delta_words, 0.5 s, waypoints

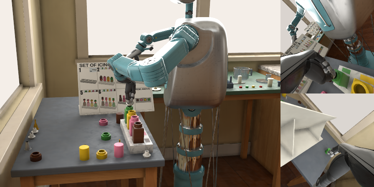R -51 406 2041, 0 100 0, -95 0 -33, 96, tips 15 -12 123, 21 106 124, 4 106 125. L -46 440 1486, 0 100 0, -36 0 -93, 9, tips 15 -32 124, 21 -56 125, 4 -55 125. Base. Camera 588, 0 26 96, 100 -1 0

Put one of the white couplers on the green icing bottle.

R right 0 L right 1 down 11 close 9t501491498i500506498m500504499 B500500500
